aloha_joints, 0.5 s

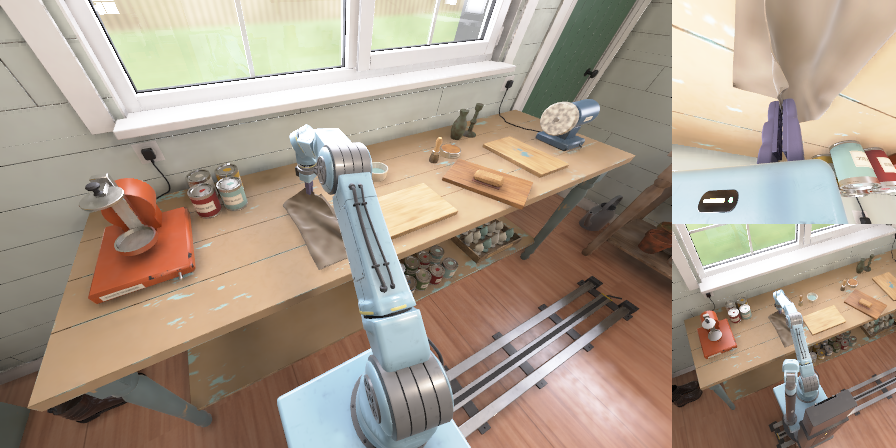R joints 11 56 8 56 -29 78 -62, 732 -87 961, 2 0 -100, -59 81 -2, 2. Torso joints 535. Base. Camera 14 149 1526, 64 -31 -70, -43 -90 0
[0.187, 0.981, 0.134, 0.983, -0.508, 1.370, -1.081, 0.03, 0.535, 0.000, 0.000, 0.000]

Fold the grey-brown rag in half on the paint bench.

[0.249, 1.141, 0.154, 0.793, -0.544, 1.390, -1.293, 0.00, 0.535, 0.000, 0.000, 0.000]
